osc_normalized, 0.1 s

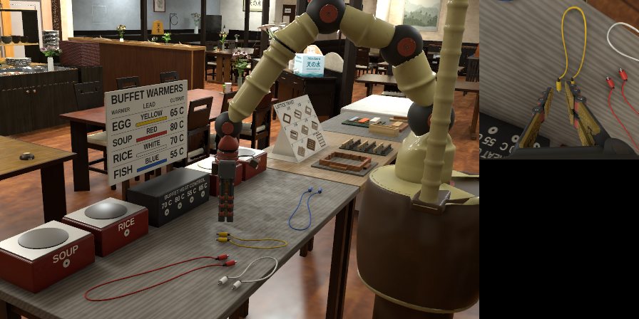R 537 296 80, -1 0 -100, -53 85 0, 29. Base. Camera -243 1490 674, 50 -82 -28, -84 -54 4

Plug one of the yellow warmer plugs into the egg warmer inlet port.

[-0.001, 0.002, -0.002, 0.006, -0.014, 0.001, 0.52, 0.000, 0.000, 0.000]
